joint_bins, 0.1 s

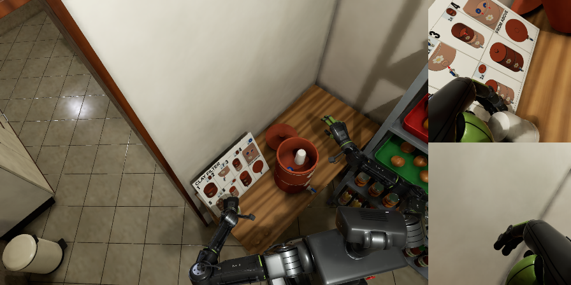R joints 31 42 -39 108 -20 -35 68, 622 -192 318, 81 13 -58, 57 9 82, 55, tips 15 12 125, 24 82 126, 6 82 125, -10 40 66, -21 39 60. L joints 15 88 -48 122 42 -31 42, 374 352 131, 0 0 -100, -97 26 0, 39, tips 15 -17 125, 24 -71 126, 7 -71 125, -9 -41 57, -21 -41 52. Torso joints 470. Base. Camera -49 362 1645, 48 1 -88, -21 -97 -13

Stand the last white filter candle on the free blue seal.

128 128 128 128 128 128 128 147 128 128 128 128 128 128 128 128 128 128 128 128 128 128 128 129 128 129 130 130 126 128 65 128 128 128 128 128 128 128 128 128 128 128 128 128 128 128 128 128 128 128
